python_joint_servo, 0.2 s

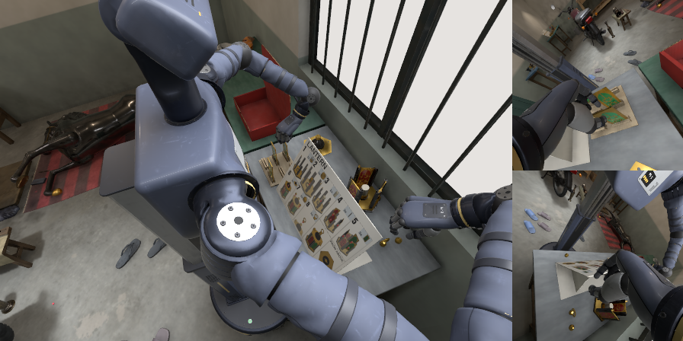R joints 73 54 -77 91 120 -98 -104, 440 -246 1124, -2 7 -100, -79 61 6, 7, tips 15 31 125, 16 62 125, 6 43 74, -10 40 66, -21 39 60. L joints 62 57 -97 89 102 -91 -140, 347 335 934, -7 -1 -100, 98 17 -7, 10, tips 15 -29 124, 15 -65 125, 6 -44 75, -10 -40 66, -22 -39 60. Torso joints 874. Base. Camera 107 -386 1733, 7 60 -79, 95 -29 -14
right.servo_j([1.281, 0.935, -1.346, 1.587, 2.096, -1.713, -1.814])
right.gripper.move(0.007)
right.move_thumb(0.015, 0.031, 0.125)
right.move_index(0.016, 0.062, 0.125)
right.move_middle(0.006, 0.043, 0.074)
right.move_ring(-0.010, 0.040, 0.066)
right.move_little(-0.021, 0.039, 0.060)
left.servo_j([1.086, 0.988, -1.692, 1.557, 1.787, -1.580, -2.443])
left.gripper.move(0.010)
left.move_thumb(0.015, -0.029, 0.124)
left.move_index(0.015, -0.065, 0.125)
left.move_middle(0.006, -0.044, 0.075)
left.move_ring(-0.010, -0.040, 0.066)
left.move_little(-0.022, -0.039, 0.060)
torso.move(0.874)
base.move(0.000, 0.000, 0.000)

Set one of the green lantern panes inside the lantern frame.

left.servo_j([1.066, 0.974, -1.694, 1.533, 1.777, -1.562, -2.456])
left.gripper.move(0.007)
left.move_thumb(0.015, -0.033, 0.124)
left.move_index(0.015, -0.061, 0.125)
left.move_middle(0.006, -0.044, 0.074)
left.move_little(-0.021, -0.039, 0.060)
